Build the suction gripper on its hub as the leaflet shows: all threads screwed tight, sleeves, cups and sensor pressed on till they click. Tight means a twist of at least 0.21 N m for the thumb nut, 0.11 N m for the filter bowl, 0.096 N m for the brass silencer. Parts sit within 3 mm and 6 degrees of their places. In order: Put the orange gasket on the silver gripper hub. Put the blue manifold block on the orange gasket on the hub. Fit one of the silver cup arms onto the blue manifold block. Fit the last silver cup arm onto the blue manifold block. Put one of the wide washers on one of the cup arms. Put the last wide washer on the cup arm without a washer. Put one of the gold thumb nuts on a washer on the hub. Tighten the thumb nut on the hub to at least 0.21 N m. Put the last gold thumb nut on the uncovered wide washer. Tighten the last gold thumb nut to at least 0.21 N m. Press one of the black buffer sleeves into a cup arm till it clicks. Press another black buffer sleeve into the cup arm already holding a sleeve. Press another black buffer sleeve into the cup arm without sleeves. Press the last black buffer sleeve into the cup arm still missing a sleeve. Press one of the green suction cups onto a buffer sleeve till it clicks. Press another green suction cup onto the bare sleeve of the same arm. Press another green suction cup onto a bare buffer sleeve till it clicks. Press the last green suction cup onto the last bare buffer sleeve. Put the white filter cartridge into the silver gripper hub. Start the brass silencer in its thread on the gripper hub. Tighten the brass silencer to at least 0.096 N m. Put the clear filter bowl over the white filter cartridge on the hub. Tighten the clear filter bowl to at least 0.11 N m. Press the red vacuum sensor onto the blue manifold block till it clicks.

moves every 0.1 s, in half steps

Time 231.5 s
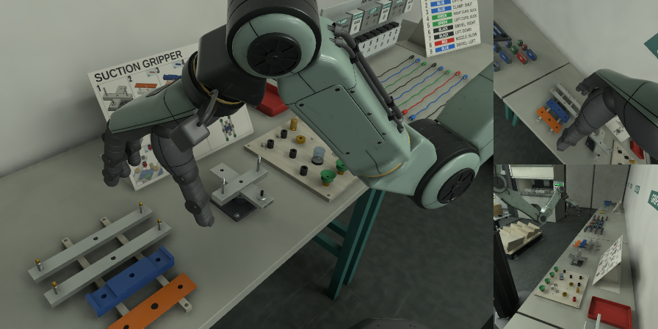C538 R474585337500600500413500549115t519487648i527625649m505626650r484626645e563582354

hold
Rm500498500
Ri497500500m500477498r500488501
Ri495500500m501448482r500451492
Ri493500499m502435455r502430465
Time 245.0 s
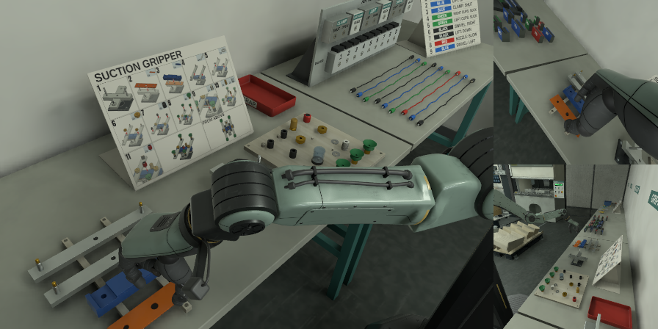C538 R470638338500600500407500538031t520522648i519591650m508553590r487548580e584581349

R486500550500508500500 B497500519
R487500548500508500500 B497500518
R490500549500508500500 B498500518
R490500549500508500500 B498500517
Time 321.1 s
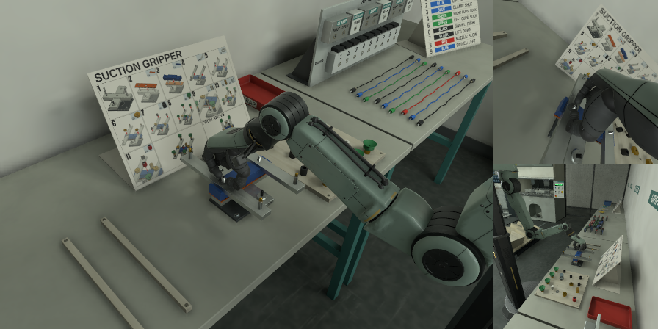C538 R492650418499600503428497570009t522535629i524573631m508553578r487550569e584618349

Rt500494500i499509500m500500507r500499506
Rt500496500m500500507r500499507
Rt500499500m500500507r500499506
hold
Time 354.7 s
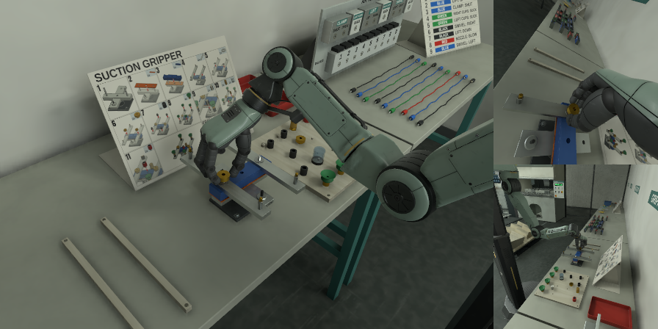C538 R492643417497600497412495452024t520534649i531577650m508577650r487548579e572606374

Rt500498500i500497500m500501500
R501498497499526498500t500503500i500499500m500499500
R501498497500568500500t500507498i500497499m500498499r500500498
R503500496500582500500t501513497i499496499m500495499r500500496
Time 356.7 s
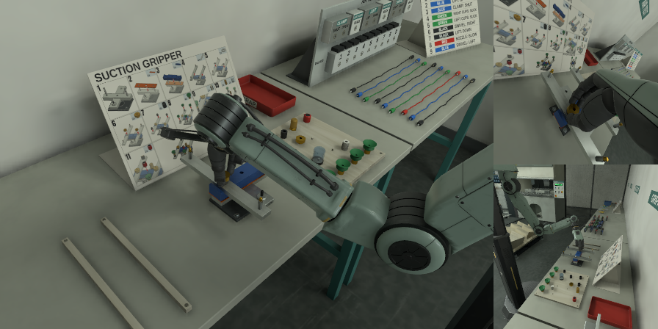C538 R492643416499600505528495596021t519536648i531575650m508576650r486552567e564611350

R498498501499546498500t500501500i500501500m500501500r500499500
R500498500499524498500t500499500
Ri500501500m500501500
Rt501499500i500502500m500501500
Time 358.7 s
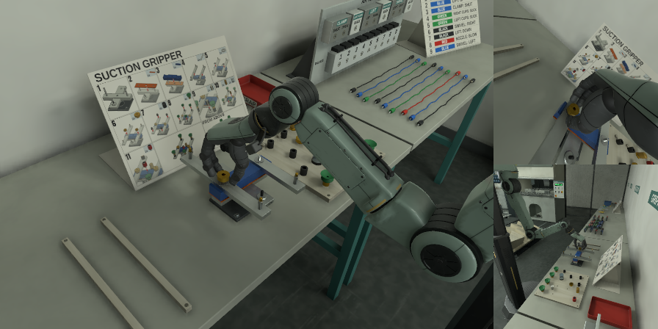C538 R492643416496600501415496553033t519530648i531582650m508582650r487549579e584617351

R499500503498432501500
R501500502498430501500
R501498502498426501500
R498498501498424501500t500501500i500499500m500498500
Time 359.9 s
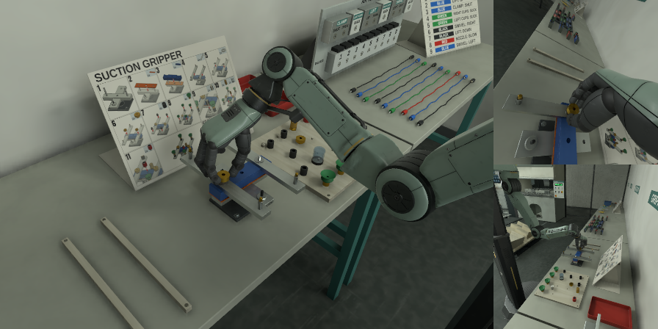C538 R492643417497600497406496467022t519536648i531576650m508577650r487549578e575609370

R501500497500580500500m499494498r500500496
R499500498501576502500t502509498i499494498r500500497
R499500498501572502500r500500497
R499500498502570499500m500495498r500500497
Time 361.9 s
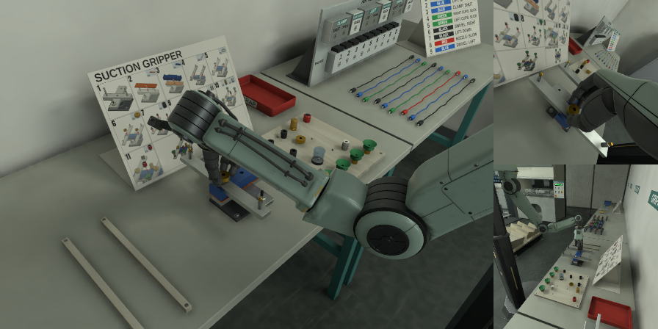C538 R491643416500600505549495587024t518534648i531577650m508577650r486552568e558607352

Rt501498500i500503500m500503500
Rt501497500i500504500
hold
R500500500500490500500m500502500r500498505
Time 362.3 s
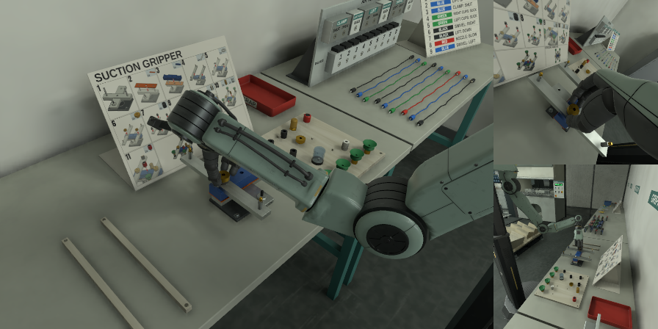C538 R491643416501600505549495587030t519531649i531581650m508580650r486552568e557607352

R500500500500460500500r500499506
R502500499500430500500i500501500r500499506
R504500500500418500500m500501500r501499506
R504500500500420500500r501498505
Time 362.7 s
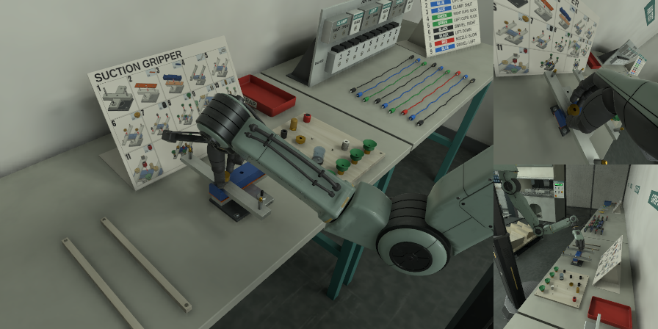C538 R491643416499600505506495600031t519531649i531582650m508581650r486550575e569613349

R502500499501424502500r500498504
R502500499499426503500
R503500501499430503500r500500501
R503500501501432502500
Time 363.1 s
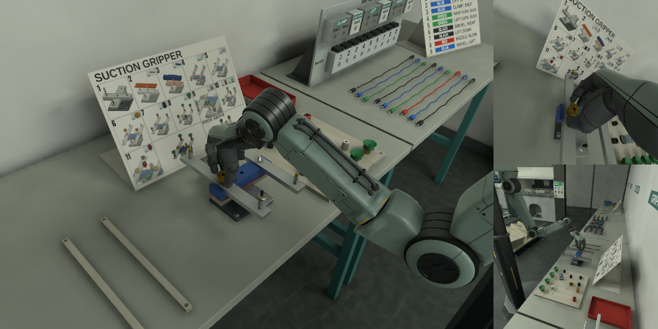C538 R492643416497600503458496591032t519531649i531582650m508582650r486548579e581617348

R501500502501432502500
R501500502498434501500
R501500502498434501500
R501500502498432501500
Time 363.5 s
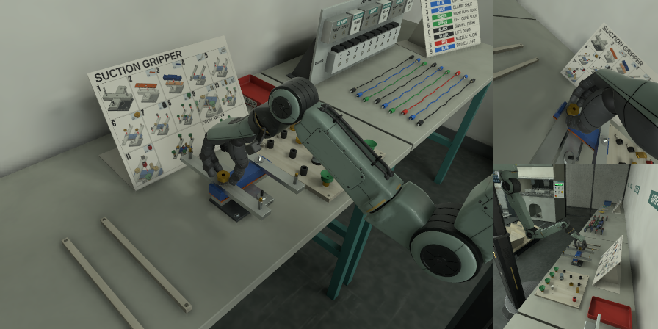C538 R492643416496600502419496559032t519531649i531582650m508582650r487548579e584617351

R500500500498434501500
R500498500498432501500
R499498503498428501500
R499500503498424501500
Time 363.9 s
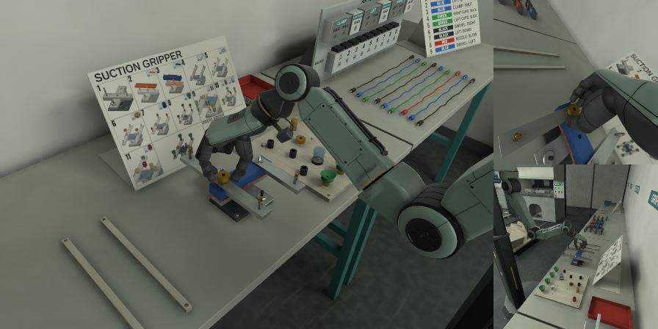C538 R492643416496600499400496504032t519531649i531582650m508582650r487548579e580614361

R499500503498420501500t500504500i500496500m500496500
R499498503498416501500t500505500i500493500
R498498501497424499500i500495500m500495500
R500498500497442499500t500504500i500495500m500495500
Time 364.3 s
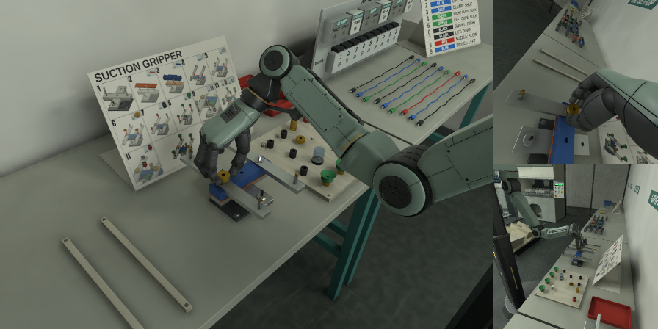C538 R492643417497600497412495452025t519534649i531577650m508578650r487548579e571605375

R500498500498480501500t500499500i499500500m500495500
R500498500500536500500t500502500i499499500m501500500
R502498499499574498500t500507498i499497499m500499499r500500499
R503498496500582500500t501512497i499494498m500497498r500500496
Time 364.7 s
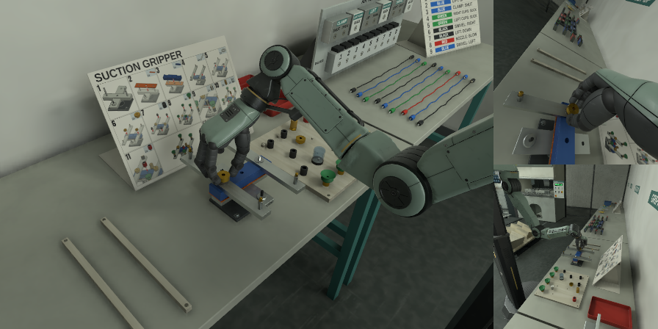C538 R492643417497600496411496455024t519534649i531577650m508576650r487548579e574608372

R503500496501582502500t501511497m500495498
R501500497501578502500t502511497i499493498m500494498r500500496
R499500498500574500500r500500497
R499500498502572499500r500500497
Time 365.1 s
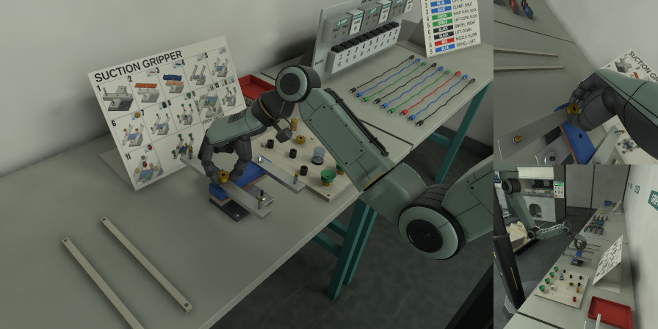C538 R492643416495600498402496521020t519536648i531576650m508576650r487549574e582615358

R499498498502568499500r500501497
R499498498502566499500
R499500498503566501500r500501497
R499500498503566501500
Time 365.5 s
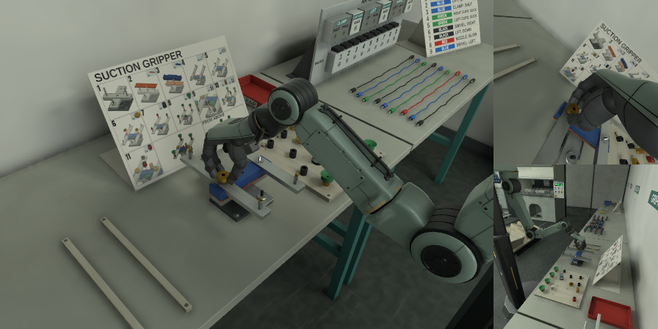C538 R492643416495600501425496566020t519536648i531576650m508575650r487550571e584618350

R499498498500566500500r500501497
R497498499500566500500
R497500499501568497500
R497500499501572497500t503511498r500501499
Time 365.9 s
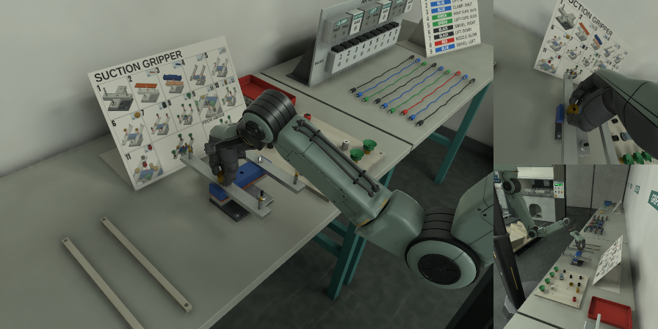C538 R492643416496600503468496595020t519536648i531575650m508575650r487551568e579617347

R497500499501574497500
R497500499499578498500
R497500499499580498500t502510497m500496498
R497498499501568497500t501504499i500498499m500498499
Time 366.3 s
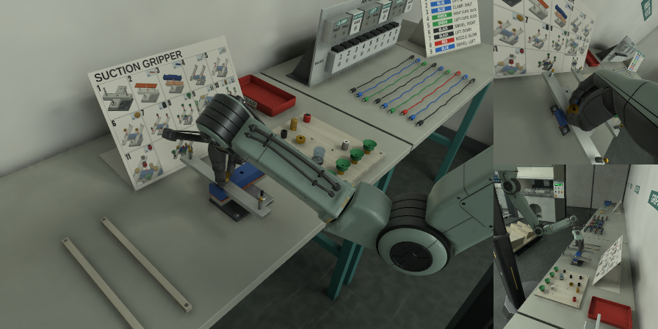C538 R492643416498600505526496597020t519536649i531575650m508575650r487551567e565611350

R498498501501550497500t500499500i500501500m500501500
R498498501499528498500
R500498500499510498500i500501500m500501500
Rt501499500i500501500m500501500
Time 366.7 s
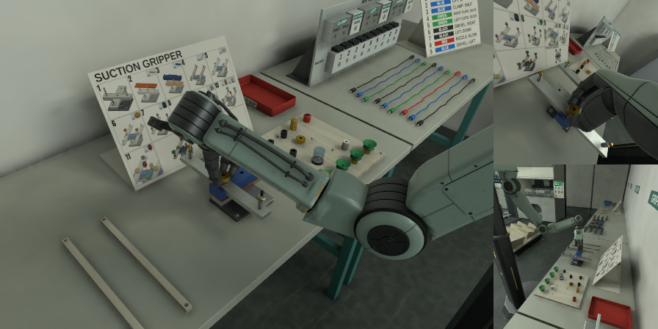C538 R492643416500600506548495587024t518534649i531577650m508577650r487551567e558607352

Rt501498500i500502500m500502500
Rt501496500i500505500m500505500r500499502
Rr500498506
R500500500500498500500t500498500r500497508
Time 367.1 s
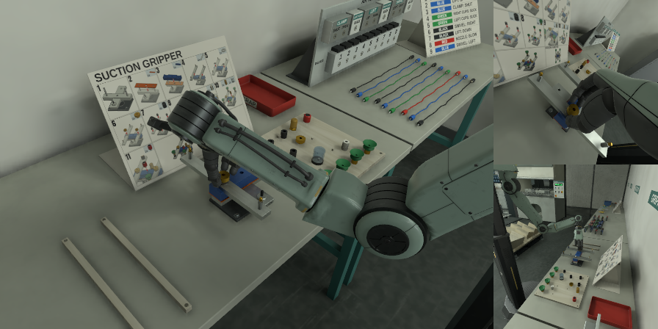C538 R492643416501600505548495587032t519530649i531581650m508582650r487550571e558607352

R500502500500470500500r500498508
R502502499498436501500r500499506
R504500498498420501500r500500504
R504498500500418500500
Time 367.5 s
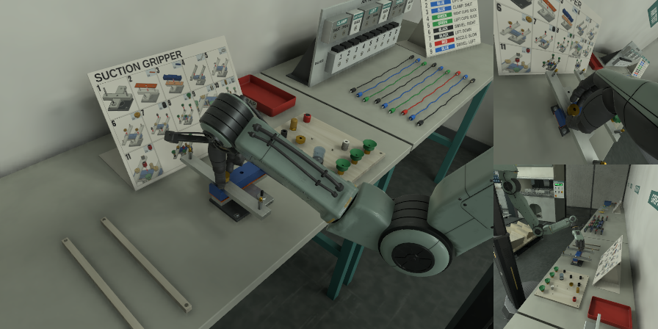C538 R492643416499600504503496600033t519530649i531582650m508582650r487548579e568613349

R503500501501422502500
R502500499501426502500
R502500499501430502500
R503500501501432502500
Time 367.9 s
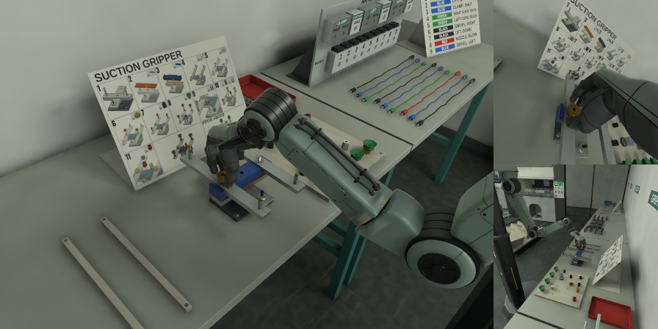C538 R492643416497600503450496586033t519530649i531582650m508582650r487548579e580617348

R503500501499434503500
R501500502498434501500
R499500503498434501500
R499500503499432503500
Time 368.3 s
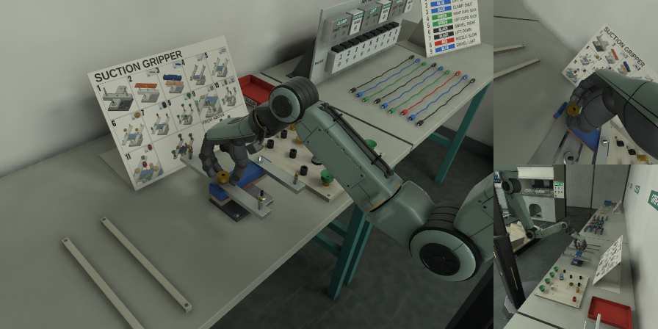C538 R492643416496600501418496557033t519530649i531582650m508582650r487548579e584617351

R501500502499432503500
R503500501498434501500
R501498502498430501500
R498500501500424500500
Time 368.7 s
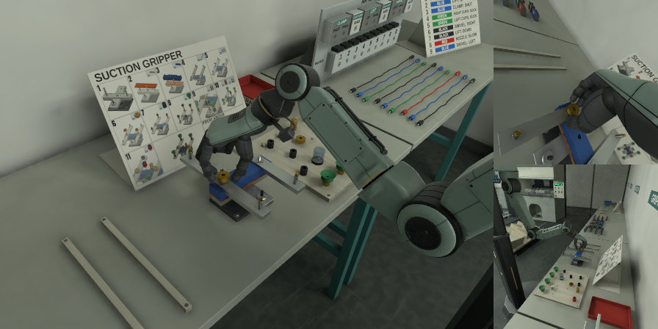C538 R492643416495600499400495508033t519530649i531582650m508582650r487548579e581615360

R498500501500420500500t500504500i499498500m500497500
R499500503497416499500t500506500i499494500m500495500
R499498503497418499500m500495500
R501496502497434499500t500505500i500495500m500495500
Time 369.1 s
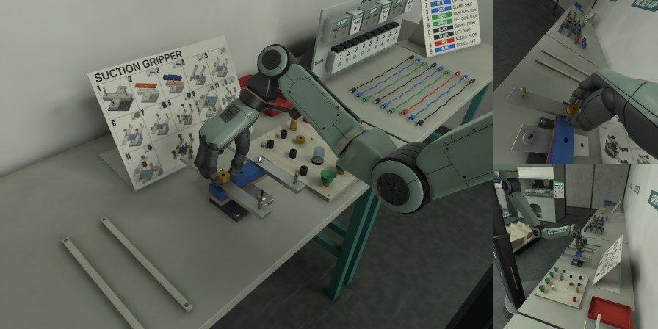C538 R492643417497600496417496444024t520534649i530577650m508578650r487548579e571605374

R500496500498462501500t500500499i500498500m500495500
R500498500500514500500t500503499m500499499
R501500497499562498500t500508498i500497499m500498499r500500498
R504500495500582500500t500513497i499495498m500497498r500500496
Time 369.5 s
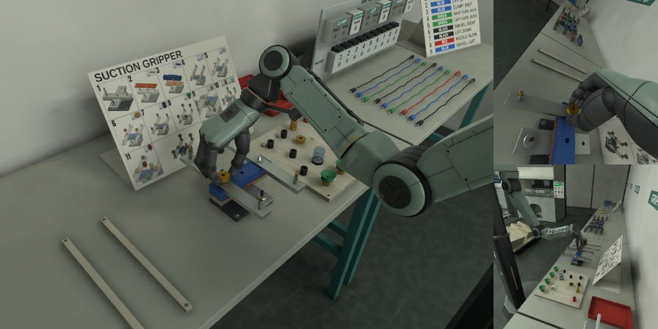C538 R492643417497600496408496462022t519535649i531576650m508576650r487548578e572606373

R503498496501584502500t501512497m500496498
R501500497500580500500i499494498m500494498r500500496
R499500498500574500500t503510498r500500497
R499498498501570502500r500500497
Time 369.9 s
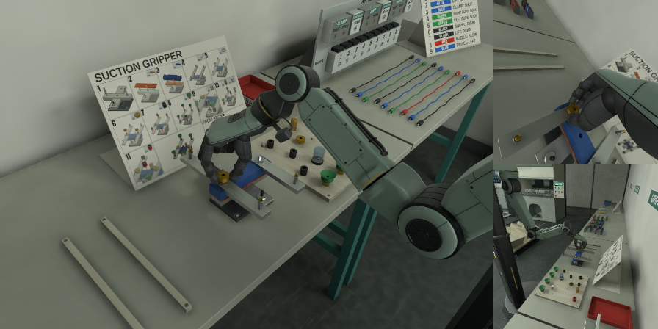C538 R492643417495600498402496520021t518536648i531576650m508576650r487548573e581615359

R499498498503568501500r500501497
R499498498502568499500
R498498496502568499500t503511497r500501497
R498500496503566501500
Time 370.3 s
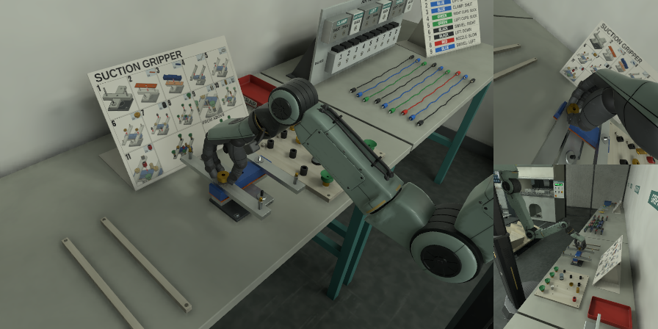C538 R492643416496600501425496566020t519536649i531576650m508576650r487550570e584618350

R499500498503566501500r500501497
R497498499500566500500
R497498499500568500500
R497498499502570499500r500502499
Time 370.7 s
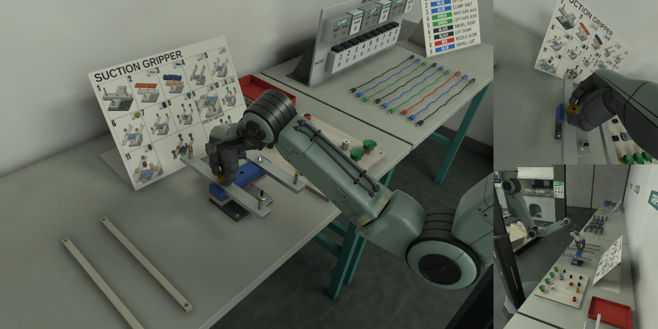C538 R492643416496600503461496592020t519536648i531576650m508576650r487550568e580617347

R497498499501574497500
R496498500499578498500
R496500500499580498500
R496498500501576497500t502507498i499496499m500497498
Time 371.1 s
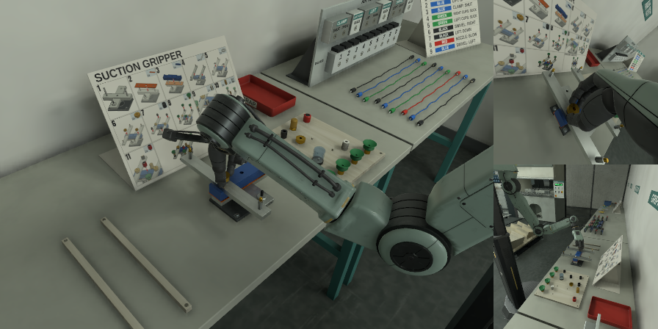C538 R492643416498600505525496597020t519536648i531576649m508575650r487552567e567612349

R497498499501560497500t501502500i500499500m500499500
R498498501501540497500t501500500i500501500m500501500
R498498501499520498500t501499500i500501500
Ri500502500m500501500
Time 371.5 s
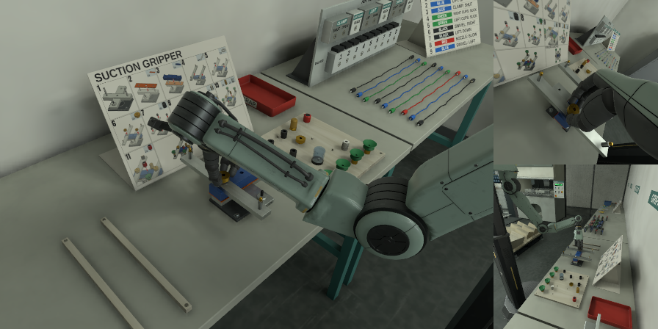C538 R492643416500600505549495587024t519534649i531577650m508577650r487552567e558607352

R500498500t501499500i500502500m500501500
Rt500497500i500504500m500504500
Rt500496500m500504500
Rt500497500i500502500r500499501
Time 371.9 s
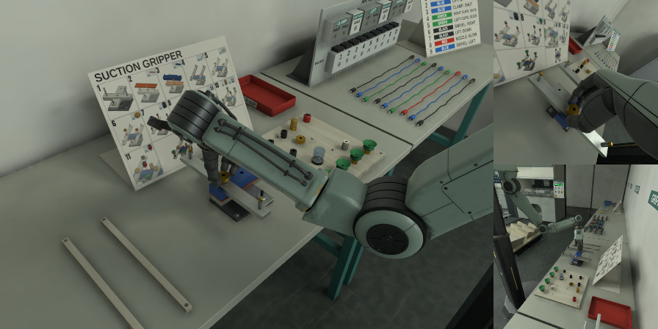C538 R491643416501600505549495587031t519531649i531581650m508581650r487552567e557607352

R500500500500482500500m500502500r500498506
R502500499500448500500i500501500
R504502498500424500500r500499506
R504500500501418502500r500499506
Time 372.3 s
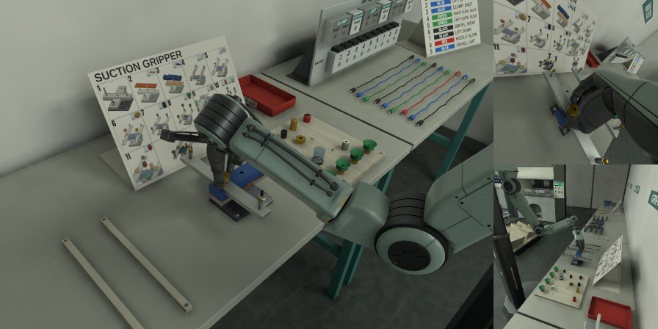C538 R492643416499600504509496600033t519530649i531582650m508582650r487550574e566612349

R504498500501420502500r500499506
R503500501501424502500r500499505
R500502500501428502500
R500500500499430503500
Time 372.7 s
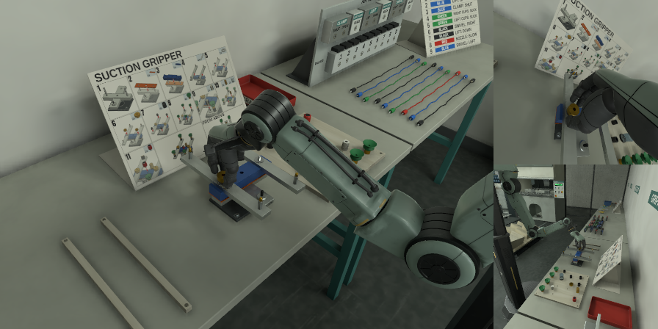C538 R492643416497600504454495589033t519530649i531582650m508582650r487549580e580617347

R501498502498432501500
R503500501500434500500
R501500502499436503500
R501500502499436503500
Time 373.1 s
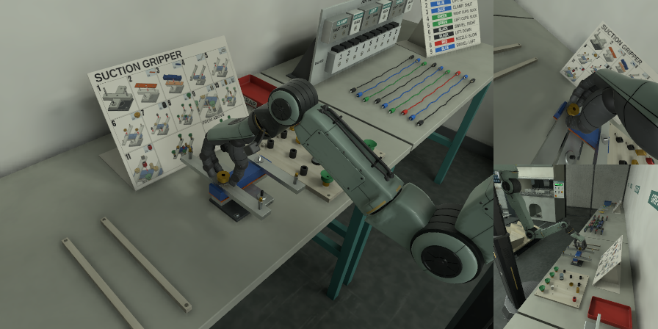C538 R492643416495600501417495555033t519530649i531582650m508582650r487549580e584618350

R499500503498434501500
R500500500498432501500
R501500502498430501500
R501500502498426501500
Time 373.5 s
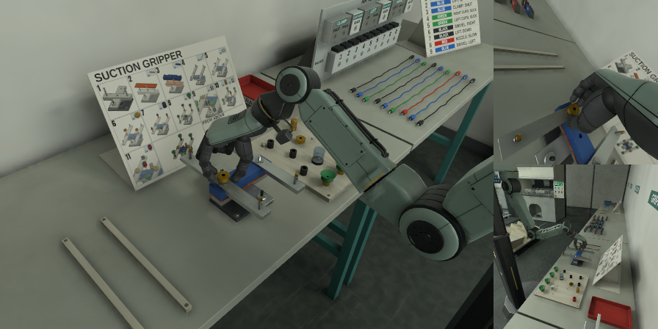C538 R492643416495600499400495506033t519530649i531582650m508582650r487549580e581615359

R499500503498424501500t500501500m500499500
R499500503497420499500t500505500i500496500m500495500
R498498501499414498500i500493500
R498496501497424499500t500505500m500495500
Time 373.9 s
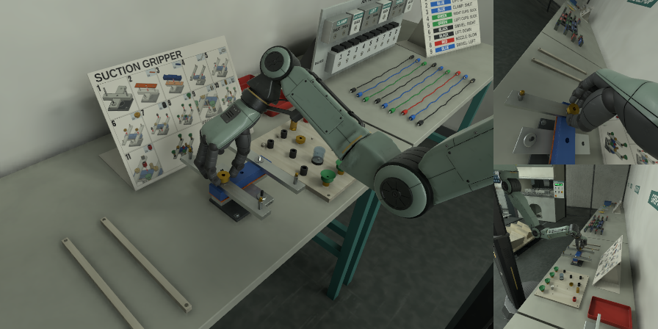C538 R492643417497600497415496447024t520534649i531577650m508578650r487549580e572607373

R500498500497444499500t500504500i499495500m500495500
R500498500499486498500t500501500i499500500m500499500
R502498499499540498500t500505498i499498499m500498499r500500499
R502500499500572500500t500510497i499496498m500497498r500500496
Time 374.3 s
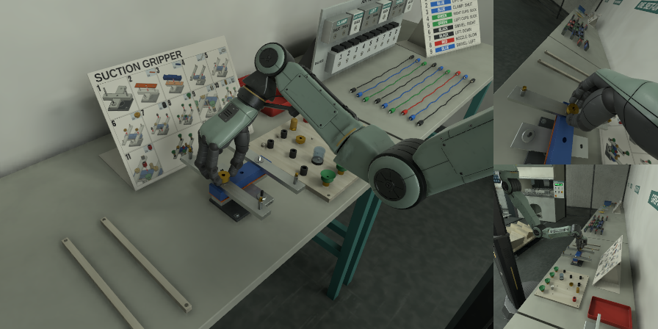C538 R492643417498600496412496452023t520535649i531577650m508577650r487549579e570604376

R503500496501582502500t500509498
R501500497501582502500m499495498r500500496
R499500498500578500500t502509498i499495499r500500497
R499498498500572500500t502510498r500500497
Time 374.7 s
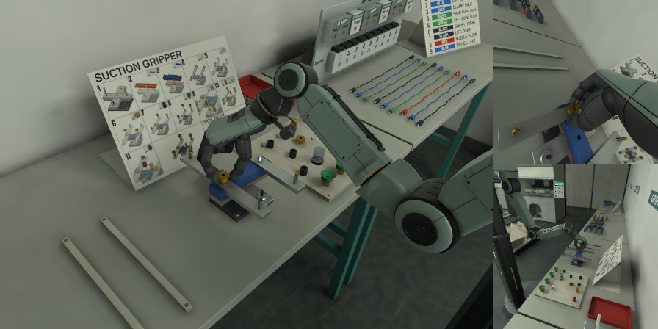C538 R492643417496600498401496511021t519536648i530576649m508576650r487549574e580614361

R501498497501570502500t502511497m500494498r500500497
R499500498503568501500i500495499r500501497
R499500498502566499500r500501497
R499500498502564499500
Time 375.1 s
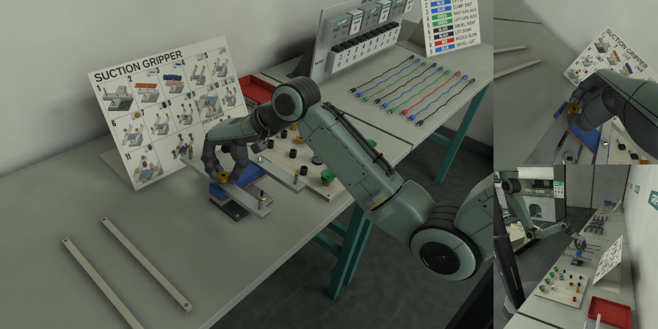C538 R492643416495600501419496559021t519536648i531575650m508576650r487550570e584618351

R499500498502564499500r500501497
R497500499502564499500
R497500499500564500500
R497500499499566498500t503511497r500501499
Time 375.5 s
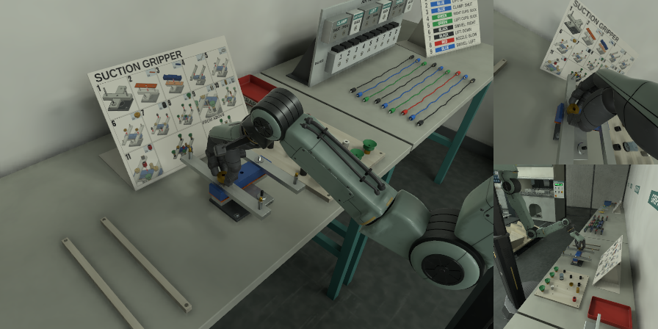C538 R492643416495600503457495590020t518536648i531575650m508576650r487551568e582618347

R497500499501570497500
R497500499501572497500
R497500499501576497500
R497500499499580498500
